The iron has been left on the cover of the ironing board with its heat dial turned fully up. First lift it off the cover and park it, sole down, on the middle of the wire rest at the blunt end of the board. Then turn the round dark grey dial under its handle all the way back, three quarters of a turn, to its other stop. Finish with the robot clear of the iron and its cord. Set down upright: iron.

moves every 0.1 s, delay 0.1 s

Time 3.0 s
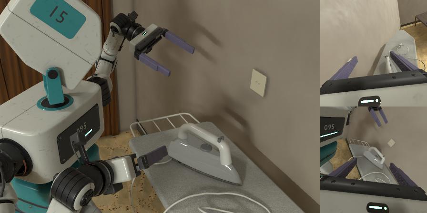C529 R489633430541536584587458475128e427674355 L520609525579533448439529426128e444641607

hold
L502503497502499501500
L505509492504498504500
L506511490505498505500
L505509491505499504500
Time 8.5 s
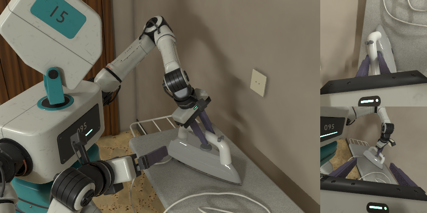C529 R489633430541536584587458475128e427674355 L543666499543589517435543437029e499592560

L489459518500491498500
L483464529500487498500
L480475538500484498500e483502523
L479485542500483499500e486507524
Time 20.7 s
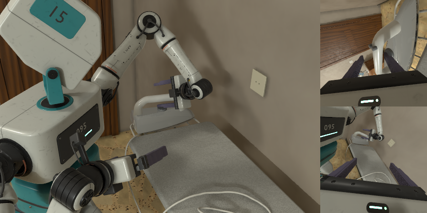C529 R488633430541536584587458475128e427674355 L498668581441544568515588456078e491590568

L494504494
L496504493
L498504493
L500504493
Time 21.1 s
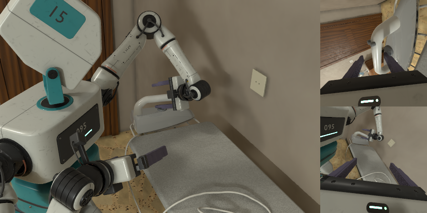C529 R488633430541536584587458475128e427674355 L497668578441543568515589456078e492590567

L501504492
L503504492
L505504494
L506504495
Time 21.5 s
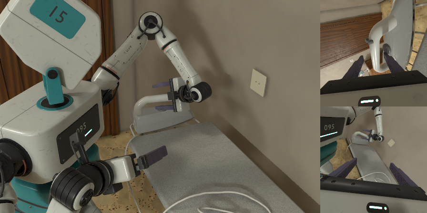C529 R488633430541536584587458475128e427674355 L498668576440543568514589457078e493590566

L507504497
L508504498
hold
L506504499
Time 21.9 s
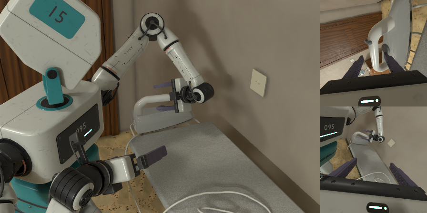C529 R488633430542536584587458475128e427674355 L499668575439542567513589456078e495591564

hold
hold
L505496496499501498500
L510491491499501497500
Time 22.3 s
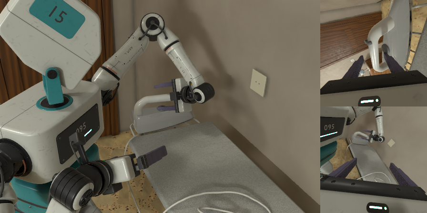C529 R488633430541536584587458475128e427674355 L500667575440542568513589456079e495590564

L517485482497502496500
L520480477495503495500
L520480477493506492500
L519483479491508490500
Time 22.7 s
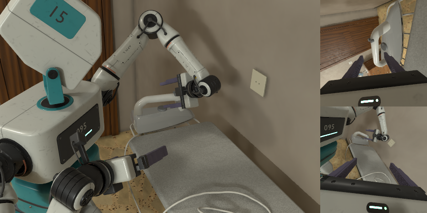C529 R489633430541536584587458475128e427674355 L508660566447552567517584449079e492586560

L517485480490508490500
L515486482490508491500
L512488485493506494500
L509490489496504496500
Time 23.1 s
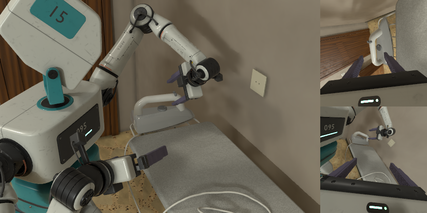C529 R488633430541536584587458475128e427674355 L514653558463567564521573435079e487581561

L505494494
L502498498499500499500
hold
L500501500
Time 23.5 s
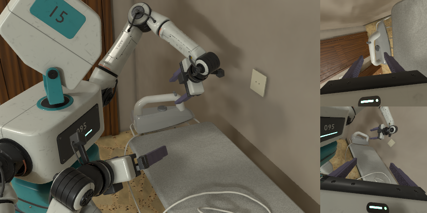C529 R489633430541536584587458475128e427674355 L516652556465569563522572434079e486581560

hold
hold
hold
hold
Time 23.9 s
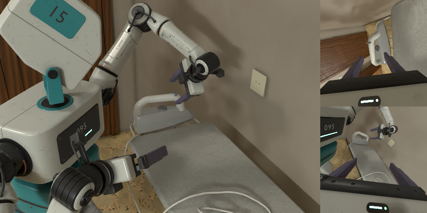C529 R489633430541536584587458475128e427674355 L516652556465569563522572434079e486581560

hold
hold
hold
hold
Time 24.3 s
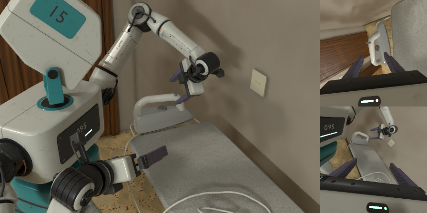C529 R489633430541536584587458475128e427674355 L516652556465569563522572434079e486581560

done
